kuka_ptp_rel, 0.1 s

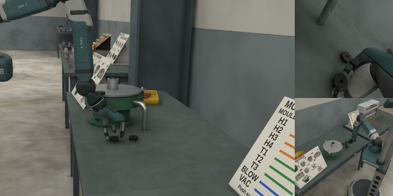R joints 25 58 117 -33 0, 505 -193 15, 0 0 -100, 90 -43 0, 18, tips 15 23 124, 15 67 125, 7 43 71. Torso joints 705. Base. Camera 7 -1385 482, 46 86 -23, 89 -46 4

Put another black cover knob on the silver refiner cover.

PTP_REL {A1 -0.01, A2 -1.03, A3 0.62, A4 0.40, A5 0.00}
GRIP(3.0)
SET_thumb({thumb_x 0.7, thumb_y 1.0, thumb_z -0.3})
